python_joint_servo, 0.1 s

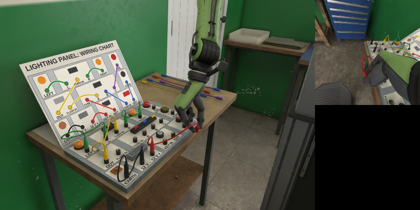R joints -64 54 115 -24 90, 148 -334 928, -8 37 -93, 84 -47 -26, 0, tips 16 36 124, 16 58 126, 7 45 63, -10 43 55. Torso joints 922. Camera 708 -35 1332, -69 -55 -47, -63 78 1
arm.servo_j([-1.123, 0.936, 2.006, -0.421, 1.579])
arm.gripper.move(0.000)
arm.move_thumb(0.016, 0.036, 0.124)
arm.move_index(0.016, 0.058, 0.126)
arm.move_middle(0.007, 0.045, 0.063)
arm.move_ring(-0.010, 0.043, 0.055)
torso.move(0.922)

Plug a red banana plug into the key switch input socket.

arm.servo_j([-1.096, 0.964, 1.885, -0.186, 1.606])
arm.move_thumb(0.017, 0.048, 0.120)
arm.move_index(0.018, 0.044, 0.121)
arm.move_middle(0.007, 0.045, 0.062)
arm.move_ring(-0.010, 0.042, 0.056)
